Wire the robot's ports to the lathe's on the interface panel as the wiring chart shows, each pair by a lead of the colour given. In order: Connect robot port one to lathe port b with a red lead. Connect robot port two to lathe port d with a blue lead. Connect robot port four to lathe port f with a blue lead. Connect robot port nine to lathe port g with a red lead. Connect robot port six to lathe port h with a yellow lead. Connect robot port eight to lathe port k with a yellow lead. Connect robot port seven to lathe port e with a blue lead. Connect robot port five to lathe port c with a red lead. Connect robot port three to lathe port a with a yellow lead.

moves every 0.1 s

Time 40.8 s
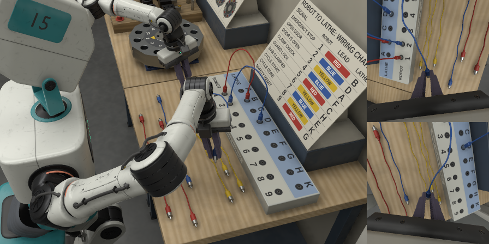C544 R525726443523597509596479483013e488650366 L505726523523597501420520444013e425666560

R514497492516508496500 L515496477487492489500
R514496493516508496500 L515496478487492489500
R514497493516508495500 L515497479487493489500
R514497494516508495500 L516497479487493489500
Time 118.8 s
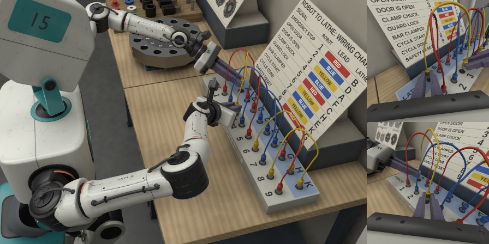C544 R545728499553550569579500439013e501671382 L553728531581549468463500407014e426682566

R500503500500500499500 L500503500500500499500
R500506501 L499506499
R500507501 L499507499
R500507500 L500508500
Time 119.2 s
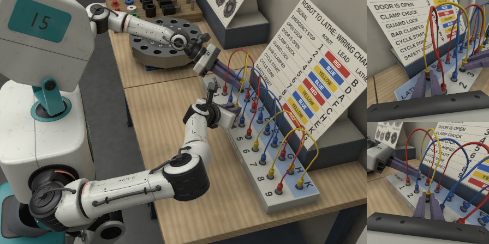C544 R545730499553550569579500439013e502673382 L553730531581548468463500407014e426683566

R500510500 L500510500
R500513499 L500513501
R500516499e502507502 L500517501
R500519500e501505503 L500520501
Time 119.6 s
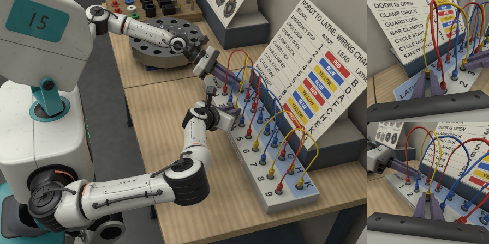C544 R545732499554547570579499439013e503676382 L553731531583546468464501407014e426685566

R500519500e501504503 L500519501
R500516500 L500517501
R500509500 L500509501
R500504500 L500504501
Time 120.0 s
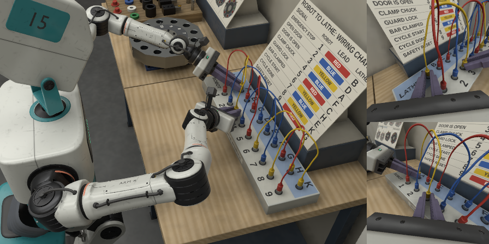C544 R545733499554548569579500439013e503677382 L553732531582547468464500407014e426685566

R500501499 L500500501
R500498499 L500498501500500501500
hold
hold
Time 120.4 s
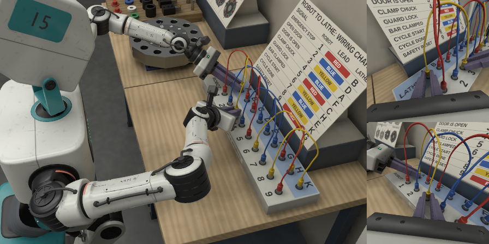C544 R545733499553550569579500439013e502675382 L553732531581548468463500407014e426685566

R499498499500500500510 L500498501501500500510
hold
hold
hold
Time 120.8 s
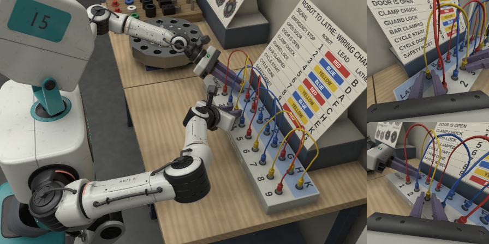C544 R545732499553550569579500439023e502675382 L553732531582548468463500407024e426684566

R500499500 L499500500
R499496497 L496497501
R495492494 L491492503
R492488489 L482488507
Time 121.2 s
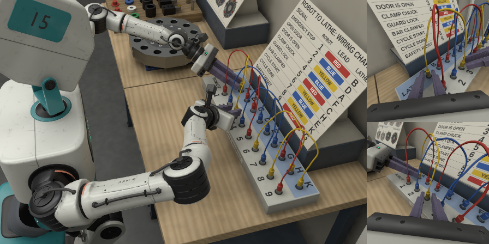C544 R544730497553550569579500439023e502673380 L550729532582548468463501407024e424683567

R489486487e495486487 L475487510
R489488486 L468489512
R489492486 L463491514
R489494485 L460494516
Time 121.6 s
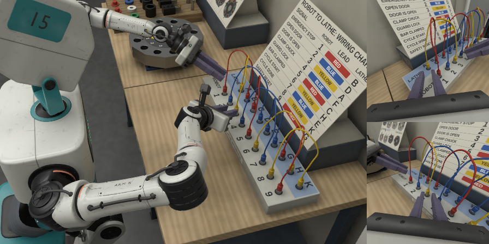C544 R539725491553550569579500439023e500669374 L535725538582548468464501407024e409683571

R488494485 L457495516
R486490485 L457491515
R484486485e491486485 L459486513
R484484486 L466483509
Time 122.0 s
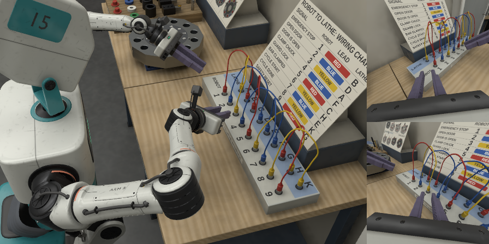C544 R532720484553549569579500439023e498665366 L517720544582548468464501407024e389690573

R486485489499500500500 L476484505
R492491494 L488491502
L496497500
hold
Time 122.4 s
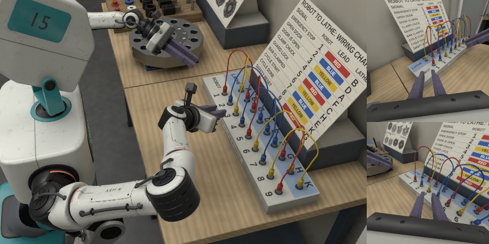C544 R529716482553550569579500439023e495662363 L512716545582548468463500407024e383693572

hold
R488494497496500503540 L489493497501500505540
R477487493492500506540 L477487494504500510540
R469481490489500508540e476462504 L468482493506500513540
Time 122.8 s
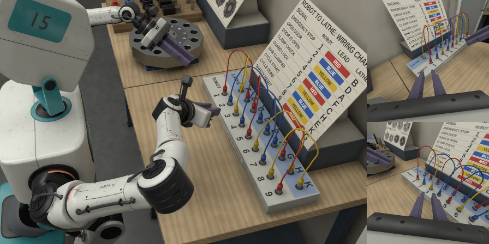C544 R523713479550558564579499439023e492656363 L505712543576557470463500407024e382693572

R465481490487500510540 L465481492506500516540
R464480490486501511540 L463480491507500518540
R464481490486500511540 L464480491507501517540
R468483491488500510540 L469483492506501515540e509480499
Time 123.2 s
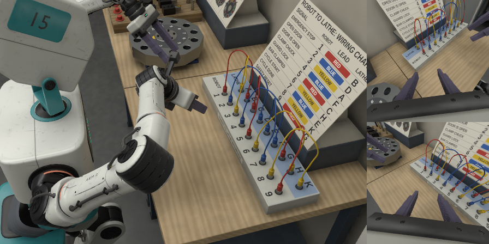C544 R507704475540577551579500439076e483643366 L490704540560576476463500407064e384688572

R475487493491500507540 L476487494504500512540
R487493496495500504540 L487492497502500507540
R496498499498500502523 L496498499501500502540
L500501499500500500526
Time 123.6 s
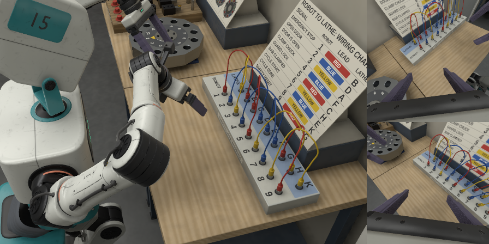C544 R502701473535582545579500439128e481641368 L485701538554582479463500407114e386683572

hold
L500500500
hold
hold
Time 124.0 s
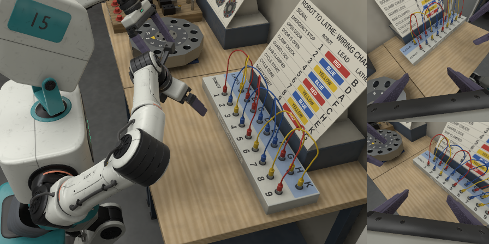C544 R502701473535582545579500439128e481641368 L485701538554582479463500407128e386683572

hold
hold
hold
hold
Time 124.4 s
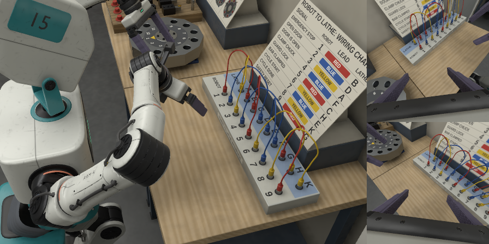C544 R502701473535582545579500439128e481641368 L485701538554582479463500407128e386683572

done
